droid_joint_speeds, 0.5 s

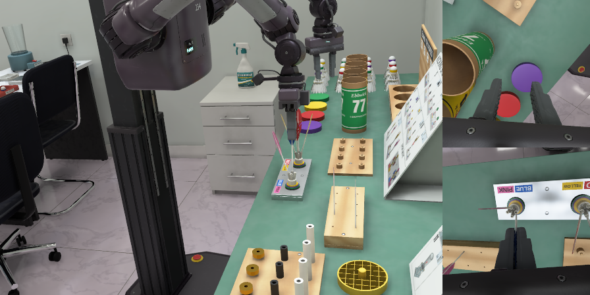R joints 121 8 -128 108 -63 19 -6, 426 -81 152, 3 -21 -98, -14 97 -21, 1. L joints 126 63 -126 115 -80 13 84, 425 308 206, 0 0 -100, -81 -59 0, 36. Torso joints 730. Camera 771 -1191 618, -41 83 -38, 91 40 -11

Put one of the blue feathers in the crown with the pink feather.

[-0.02, 0.01, -0.02, 0.01, 0.01, -0.03, 0.01, 1.00, 0.00, 0.00, 0.00, 0.00, 0.00, 0.00, 0.00, 0.67, 0.000]
